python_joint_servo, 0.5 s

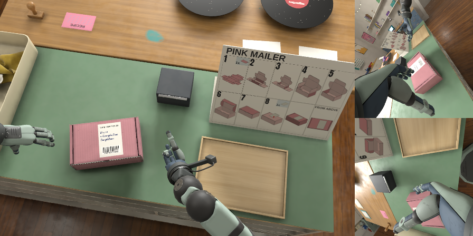R joints 110 71 94 126 64 9 125, 529 -243 196, 93 36 -7, -7 -2 -100, 81, tips 12 -10 103, 20 89 104, 5 90 106, -8 34 56. L joints 153 13 -1 94 -38 -44 -51, 504 142 201, 0 0 -100, -28 96 0, 81, tips 13 11 103, 18 -89 104, 3 -89 105, -11 -90 103. Torso joints 618. Base. Camera 224 -263 1100, 38 0 -92, 1 -100 1
right.servo_j([1.929, 1.241, 1.632, 2.199, 1.121, 0.165, 2.182])
right.gripper.move(0.081)
right.move_thumb(0.012, -0.010, 0.103)
right.move_index(0.020, 0.089, 0.104)
right.move_middle(0.005, 0.090, 0.106)
right.move_ring(-0.008, 0.034, 0.056)
left.servo_j([2.664, 0.219, -0.015, 1.646, -0.658, -0.772, -0.892])
left.gripper.move(0.081)
left.move_thumb(0.013, 0.011, 0.103)
left.move_index(0.018, -0.089, 0.104)
left.move_middle(0.003, -0.089, 0.105)
left.move_ring(-0.011, -0.090, 0.103)
torso.move(0.618)
base.move(0.000, 0.000, 0.000)

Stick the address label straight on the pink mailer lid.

finish()
